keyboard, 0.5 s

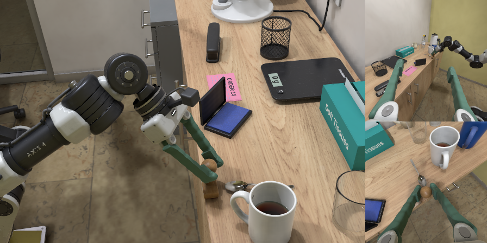R 18 631 629, 59 78 -22, -35 0 -94, 23. L -201 414 1162, 53 18 -83, -85 9 -52, 124. Camera 1419, -4 63 78, 100 6 0

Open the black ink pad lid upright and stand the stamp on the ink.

R> d13 r37 w45 q1 x6
